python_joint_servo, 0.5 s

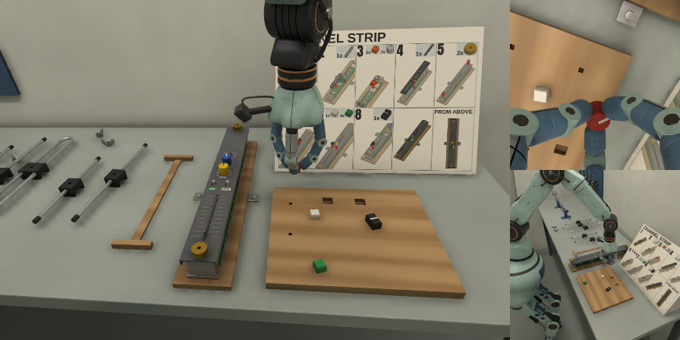R joints 10 30 103 2 40 -18, 476 -90 77, 0 0 -100, 99 12 0, 12, tips 0 -11 145, 13 8 146, -13 8 145. Torso joints 280. Base. Camera -8 -226 404, 76 34 -56, 38 -92 -5
arm.servo_j([0.179, 0.517, 1.792, 0.029, 0.701, -0.317])
arm.gripper.move(0.012)
arm.move_thumb(0.000, -0.011, 0.145)
arm.move_index(0.013, 0.008, 0.146)
arm.move_middle(-0.013, 0.008, 0.145)
torso.move(0.280)
base.move(0.000, 0.000, 0.000)

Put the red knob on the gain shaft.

arm.servo_j([0.065, 0.526, 1.742, 0.022, 0.740, 0.144])
arm.gripper.move(0.015)
arm.move_thumb(0.000, 0.010, 0.132)
arm.move_index(-0.017, -0.008, 0.123)
arm.move_middle(0.017, -0.008, 0.123)
